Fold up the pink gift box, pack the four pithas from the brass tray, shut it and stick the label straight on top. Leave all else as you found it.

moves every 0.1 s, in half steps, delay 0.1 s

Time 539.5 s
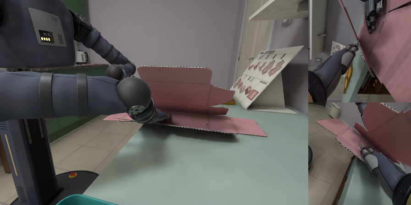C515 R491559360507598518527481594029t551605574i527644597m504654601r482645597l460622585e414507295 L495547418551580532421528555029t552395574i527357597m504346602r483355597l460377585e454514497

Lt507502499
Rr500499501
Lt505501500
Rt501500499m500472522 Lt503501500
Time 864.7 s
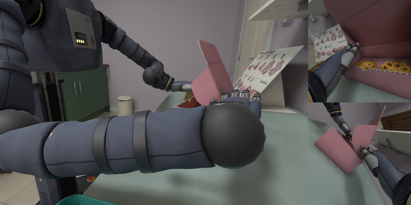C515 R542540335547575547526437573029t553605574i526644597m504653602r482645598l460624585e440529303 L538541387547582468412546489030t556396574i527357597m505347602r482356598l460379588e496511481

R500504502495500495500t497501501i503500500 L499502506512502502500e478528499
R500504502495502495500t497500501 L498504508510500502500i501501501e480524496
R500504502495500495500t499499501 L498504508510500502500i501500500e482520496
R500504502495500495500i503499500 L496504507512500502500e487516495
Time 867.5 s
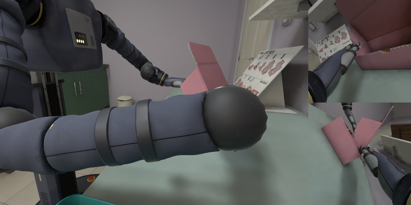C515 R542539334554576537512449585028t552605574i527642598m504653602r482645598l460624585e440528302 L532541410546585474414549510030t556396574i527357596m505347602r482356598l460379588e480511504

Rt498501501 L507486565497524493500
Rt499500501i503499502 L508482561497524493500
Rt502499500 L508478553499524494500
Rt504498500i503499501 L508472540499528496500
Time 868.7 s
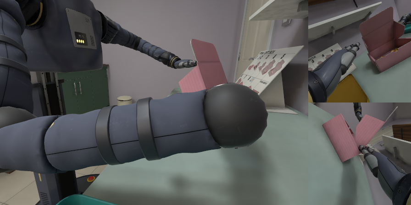C515 R542540334554576536511451586029t556604575i529643598m504653602r482645598l460624585e440527301 L538520433525580446442557558030t556396574i527356597m505347602r483356598l460379587e463473530

Ri499500500 L497452504507526507500
Ri499500500 L489452494516520511500l500497496
Rt499500500i499501500 L483448484521516515500
Rt499501500 L478448479525512519500
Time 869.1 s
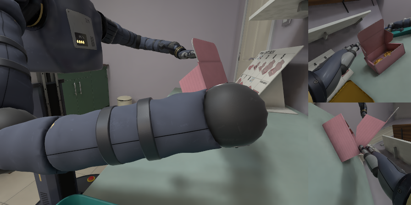C515 R542540334554576536511451586030t557603575i528643597m504653602r482645598l460624585e440528301 L537510434511586450451549572030t556396574i527356597m505347602r482356598l461380589e464471530

L477448481525512519500
L479446481525512517500
Rt497501500i500501499 L480446479525512517500
Rt495502500 L477450475525510519500l499498497
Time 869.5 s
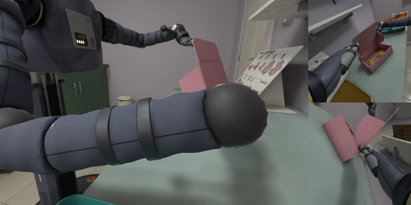C515 R542540334554576536511451587030t557603574i527644597m504653602r482645598l460624585e440528301 L532499430495594467453527584030t556396574i527356597m505347602r482356598l461379588e471470527

Rt496501500 L473458470525510519500
Rt501500500i500501499 L471468463521506519500
Rt501499500 L467480454519500518500
Rt502499500 L464488448516496520500
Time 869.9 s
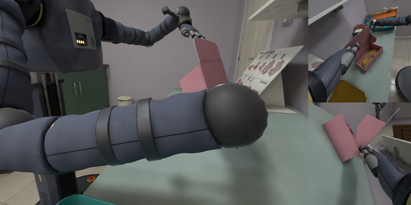C515 R542540334554576536511451586030t554604574i527645596m504653602r482645598l460624585e440528301 L525491424480597484455505589030t556396574i527356597m505347602r482356598l461380588e483468519

L466492446516494520500
Rt501500500 L464496446517494518500
L462498445517494518500e545478450
L463496443516494520500
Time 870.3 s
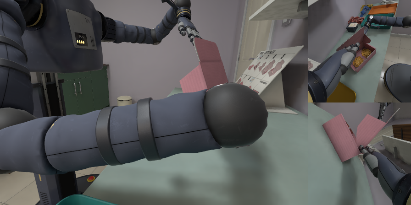C515 R542540334554576536511451586031t556604575i527645595m504653602r482645598l460624585e440528301 L517489413467594495451487587030t556396574i527356597m505347602r482356598l461380588e494465509

L465494444514496519500
L468496446515496517500
L471496453513494515500
L475496462510496512500
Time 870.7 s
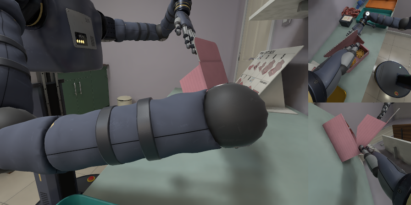C515 R542540334554576536511451586030t556604575i527645595m504653602r482645598l460624585e440528301 L509488401454589505451470582030t556396574i527356597m505347602r482356598l461380588e504461497

L481496474508498510500
L487498483505498505500
hold
hold
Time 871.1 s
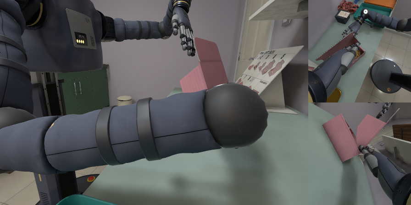C515 R542540334554576536511451586030t556604575i527645595m504653602r482645598l460624585e440528301 L505487396449585508451463579030t556396574i527356597m505347602r482356598l460379588e508459489

hold
L500496502495502495500
L499490504490504490500
L498486508485508485500
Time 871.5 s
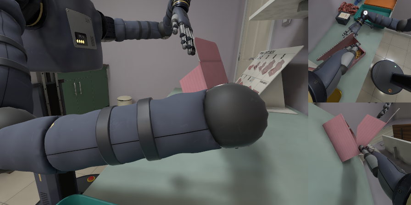C515 R542540334554576536511451586030t556604575i527645595m504653602r482645598l460624585e440528301 L505487396451587507451467581030t556396574i527356597m505347602r482356598l460379588e508459489

L500484510482510480500
L500482510481510476500
L500484508481508476500
L505490505480508478500e479508534
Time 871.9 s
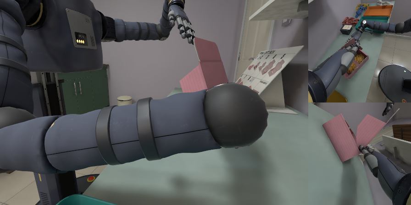C515 R542540334554576536511451586030t556604575i527645595m504653602r482645598l460624585e440528301 L506483398466594497453486587030t556396574i527356597m505347602r482356598l460379588e504460496

L510498500480508479500
L518512490477506481500
L524524481475504483500
Ri500499501 L530530475475504483500
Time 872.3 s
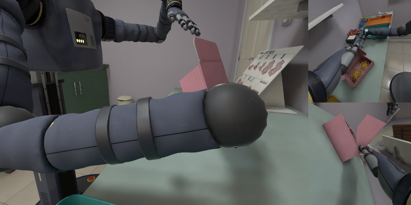C515 R542540334554576536511451586030t556604575i527645595m504653602r482645598l460624585e440527301 L509484396480596483457507590030t556396574i527356597m505347602r482356598l460379588e500463502

Ri501500500 L532532476475504481500
Ri501500500 L532532476475502481500
Ri500499501 L529532477475502483500
Ri500499501 L524532481479502483500
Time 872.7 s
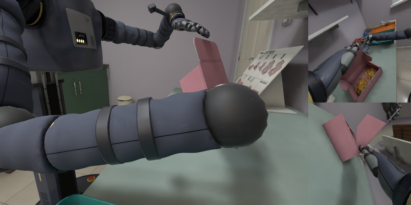C515 R542540334554576536511451586030t556604575i527645595m504653602r482645598l460624585e440527301 L516491390492593465462530588030t556396574i527356597m505347602r482356598l460379588e498472504

L517532487483502484500
Ri500499500 L512526492488500489500
L507518495491500492500e493508507
L500514500
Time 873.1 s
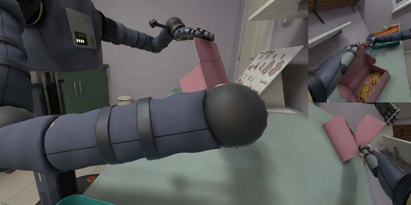C515 R542540334554576536511451586029t556604575i527643597m504653602r482645598l460624585e440527301 L520497387501589454467544584030t556396574i527356597m505347602r482356598l461378587e496478506

L493512505l499499498
L486514509l499499498
L481516512l499499498
L481518514
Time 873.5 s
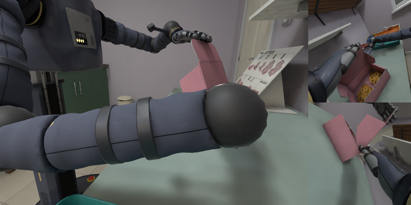C515 R542540334554576536511451586029t556604575i527643597m504653602r482645598l460624585e440527301 L518499388503588453468546583030t556396574i527356597m505347602r482356598l461377586e494479508

L479520514l499500498
L478520516l499500498
L478520516l499500498
L481522514l500503501
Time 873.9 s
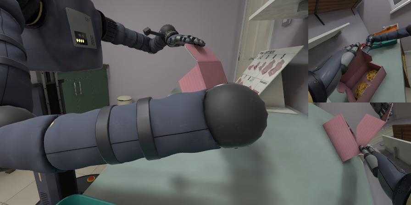C515 R542540334554576536511451586029t556604575i527643597m504653602r482645598l460624585e440527301 L514502391503588453468546583030t556396574i527356597m505347602r482356598l460377585e490479512

L481522514l500502500
L483520513l499501498
L485518511l499500497
L490514510i500503503l499500498
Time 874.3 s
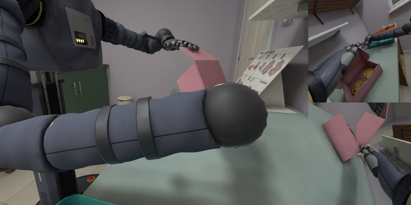C515 R542539334554576536511451586029t555604574i527643597m504653602r482645598l460624585e440527301 L511505394503588453468545583030t556396574i527356597m504347602r482355597l460376582e487480515

L493512507i500500499
Li500500499l500500501
Rt501499502 Lr500501502l500500502
Lm500501502l501501503
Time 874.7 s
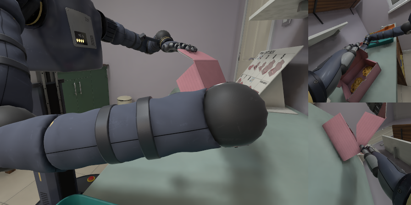C515 R542539334554576536511451586028t555605573i527643597m504653602r482645598l460624585e440527301 L510507395503588453468545583030t556396574i527357597m504346601r482354596l459376580e485480516

Rt502498502 Lr500502503
Rt499499502 Lr500501502l501501503
Rt501498502 Lm500501501l501501503
Lm499500500r500502502
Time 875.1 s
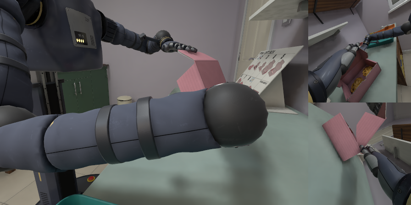C515 R542539334554576536511451586029t555604574i527643597m504653602r482645598l460624585e440527301 L510507395503588453468545583030t556396574i527357597m504346602r482353595l460376582e485480516

Lm500501501r500503504
Rt501499501 Lm500500499l501502503
Rt502499501 Lr500502502
Lm500499499r500501500l500501502
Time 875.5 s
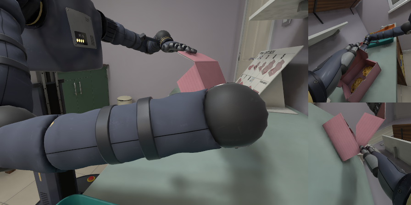C515 R542540334554576536511451586030t555603575i527643597m504653602r482645598l460624585e440527301 L510507395502588453468545583030t556396574i527357597m504347603r482355598l460377585e485480516

Rt501500500
Rt502500500
Rt500501499 Lr500499499l500503503
Rt501500499 L500504498r500499499l500504504
L502508498r500499499l500503503
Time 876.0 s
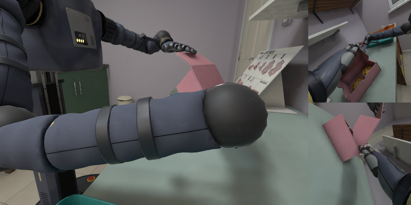C515 R542540334554576536511451586030t557603575i527643597m504653602r482645598l460624585e440527301 L509507395502588453468545583030t556396574i527357597m504346602r482356598l461377586e485480516

Rt499500500 L505512497l499500499
L505514497
L505512497l499498497
L504512499l500499499
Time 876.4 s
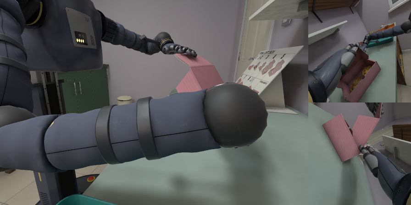C515 R542540334554576536511451586030t556603575i527643597m504653602r482645598l460624585e440527301 L510509394502588453468545583030t556396574i527357597m504346602r482355597l460379587e486481515

L502512500i500500501
L500514500
L502516500
L502516498
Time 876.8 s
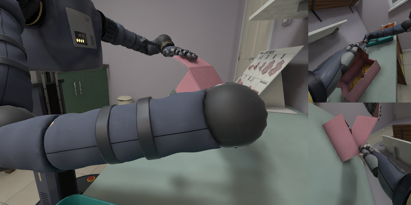C515 R542540334554576536511451586030t555604575i527643597m504653602r482645598l460624585e440527301 L511512394502588453468545583031t556396574i527356596m504346602r482355597l460377585e486482515

L500516498i499502502
L498514500i499503502
L498514502i499502501
L497514504i500499498
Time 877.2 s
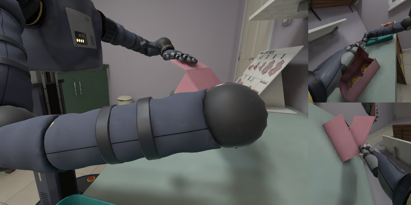C515 R542540334554576536511451586030t555604575i527643597m504653602r482645598l460624585e440527301 L511515394502588453468545583029t556396574i526358599m504346602r482355597l460378585e485483515

L498514502
L498514500
L498514500
L500514500
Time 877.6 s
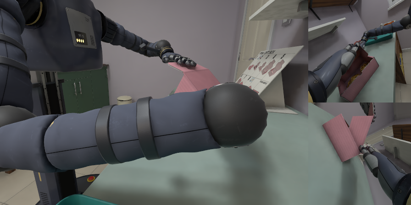C515 R542540334554576536511451586030t555604575i527643597m504653602r482645598l460624585e440527301 L510517395502588453468545583030t556396574i526357597m504346602r482355597l460378585e485484515

L500512500
L502512498
L503514496
L503514496
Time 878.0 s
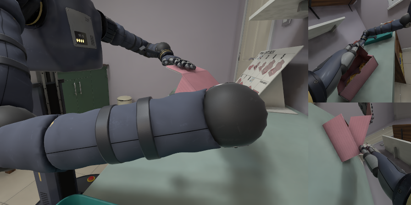C515 R542540334554576536511451586030t555604575i527643597m504653602r482645598l460624585e440527301 L510520395502588453468545583030t556396574i526357597m504346602r482355597l460378585e484485515

L502512498
L502508498
L503506496l499500500
L501506496
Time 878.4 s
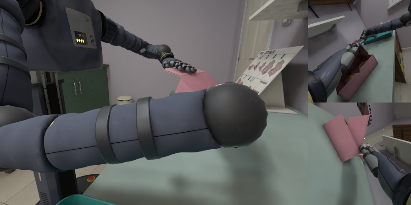C515 R542540334554576536511451586030t555604575i527643597m504653602r482645598l460624585e440527301 L511522395502588453468545583030t556396574i526357597m504346602r482355597l460377585e484486515

L500504498
hold
Ll500500501
hold
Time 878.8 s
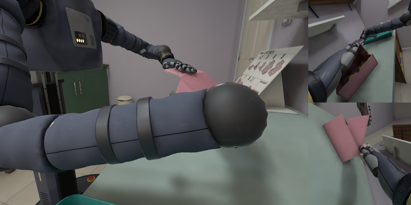C515 R542540334554576536511451586030t555604575i527643597m504653602r482645598l460624585e440527301 L511523394502588453468545583030t556396574i526357597m504346602r482355597l460377585e484487515

R500496502502502502500
R499488504505504507500 Ll501502502
R498484508505504513500 Ll501503503
R497486514508506520500 Ll501502502
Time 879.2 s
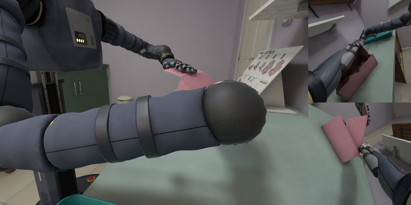C515 R542539335553577537514450585030t555604575i527643597m504653602r482645598l460624585e440527301 L511523394502588453468545583030t556396574i526357597m504346602r482355597l460377585e485487515

R496492518511506525500 Ll500500499
R496496518511508527500 Ll500499499
R496498518511508527500
R496498520511508525500
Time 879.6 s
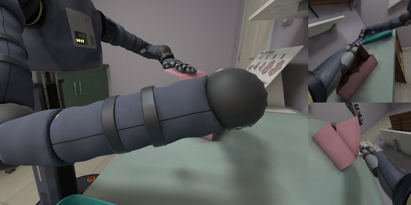C515 R541537338541582540527447581030t555604575i527643597m504653602r482645598l460624585e442526301 L511523394502588453468545583030t556396574i526357597m504346602r482355597l460377585e485487515

R496498520511506525500
R494500519511506527500
R494502519511508527500
R494500519509508524500
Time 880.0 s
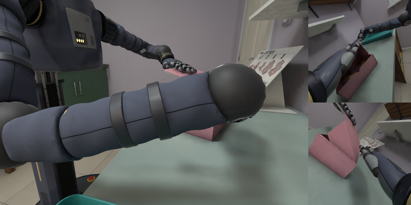C515 R539536343526585545541448574030t555604575i527643597m504653602r482645598l460624585e443526302 L511523394502589454467545583030t556396574i526357597m504346602r482355597l460377585e485487515

R494498519509508524500
R494500521511508525500
R494502521511508525500
R492500521511506527500
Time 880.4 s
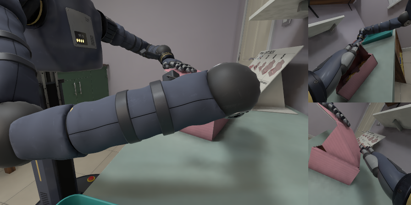C515 R538536347513585551556451567030t555604575i527643597m504653602r482645598l460624585e444526303 L511523394502589454467545583030t556396574i526357597m504346602r482355597l460377585e485487515

R492498521511506527500
R494498521511508525500
R493496523511508525500
R491496523509508524500
